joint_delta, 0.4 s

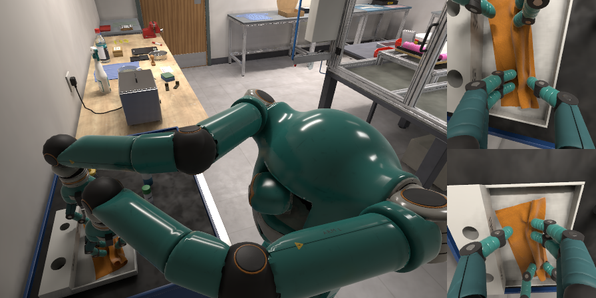R joints 123 -8 125 83 76 83 -35, 527 -275 38, -2 0 -100, -98 21 2, 27, tips 0 -22 145, 12 23 146, -12 22 146. L joints 104 14 -75 61 -86 72 -122, 513 -170 33, 12 -29 -95, -97 15 -17, 17, tips 0 17 145, 12 -16 146, -12 -18 146. Torso joints 479. Base. Camera 472 309 619, -42 -69 -60, -85 53 -1

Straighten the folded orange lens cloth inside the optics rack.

R496499501499503497502503t500498502i500500501m500501501 L498501499504499498502483t500486495i500511497m500510497 B500500500
